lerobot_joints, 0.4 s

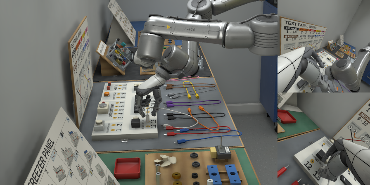R joints 82 2 -99 66 44 -55 90, 688 222 61, 3 2 -100, 97 26 3, 12, tips 15 31 134, 17 70 135, 7 47 80, -11 43 71. L joints 60 67 -52 78 143 -69 -8, 641 268 271, -52 -63 -58, -77 63 0, 13, tips 16 -30 122, 18 -71 124, 6 -47 80, -11 -43 71. Torso joints 803. Base. Camera 665 1831 734, 3 -94 -34, -100 -2 -5
{"right_j1.pos": 82.3, "right_j2.pos": 2.4, "right_j3.pos": -98.8, "right_j4.pos": 66.2, "right_j5.pos": 43.6, "right_j6.pos": -54.7, "right_j7.pos": 90.2, "right_grip.pos": 11, "right_thumb_x.pos": 15.3, "right_thumb_y.pos": 30.7, "right_thumb_z.pos": 133.9, "right_index_x.pos": 16.8, "right_index_y.pos": 70.0, "right_index_z.pos": 134.9, "right_middle_x.pos": 6.8, "right_middle_y.pos": 47.0, "right_middle_z.pos": 79.9, "right_ring_x.pos": -10.8, "right_ring_y.pos": 43.1, "right_ring_z.pos": 71.2, "left_j1.pos": 59.9, "left_j2.pos": 66.7, "left_j3.pos": -51.7, "left_j4.pos": 77.9, "left_j5.pos": 143.1, "left_j6.pos": -69.3, "left_j7.pos": -8.0, "left_grip.pos": 12, "left_thumb_x.pos": 16.4, "left_thumb_y.pos": -30.2, "left_thumb_z.pos": 121.8, "left_index_x.pos": 17.8, "left_index_y.pos": -71.4, "left_index_z.pos": 123.6, "left_middle_x.pos": 6.4, "left_middle_y.pos": -46.7, "left_middle_z.pos": 79.8, "left_ring_x.pos": -10.8, "left_ring_y.pos": -43.4, "left_ring_z.pos": 71.0, "t1.pos": 802.9, "forward.pos": 0.0, "left.pos": 0.0, "turn_left.pos": 0.0}

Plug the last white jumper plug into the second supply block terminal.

{"right_j1.pos": 84.8, "right_j2.pos": 5.7, "right_j3.pos": -96.0, "right_j4.pos": 74.7, "right_j5.pos": 40.6, "right_j6.pos": -58.7, "right_j7.pos": 97.3, "right_grip.pos": 10, "right_thumb_x.pos": 15.6, "right_thumb_y.pos": 30.9, "right_thumb_z.pos": 133.9, "right_index_x.pos": 16.3, "right_index_y.pos": 70.3, "right_index_z.pos": 134.9, "right_middle_x.pos": 6.2, "right_middle_y.pos": 47.2, "right_middle_z.pos": 79.7, "right_ring_x.pos": -10.8, "right_ring_y.pos": 43.4, "right_ring_z.pos": 70.7, "left_j1.pos": 60.0, "left_j2.pos": 66.4, "left_j3.pos": -51.8, "left_j4.pos": 77.7, "left_j5.pos": 143.0, "left_j6.pos": -69.6, "left_j7.pos": -8.3, "left_grip.pos": 12, "left_thumb_x.pos": 16.4, "left_thumb_y.pos": -30.2, "left_thumb_z.pos": 121.8, "left_index_x.pos": 17.8, "left_index_y.pos": -70.8, "left_index_z.pos": 123.5, "left_middle_x.pos": 6.2, "left_middle_y.pos": -46.9, "left_middle_z.pos": 79.4, "left_ring_x.pos": -10.9, "left_ring_y.pos": -43.4, "left_ring_z.pos": 71.1, "t1.pos": 803.7, "forward.pos": -0.1, "left.pos": 0.0, "turn_left.pos": 0.0}
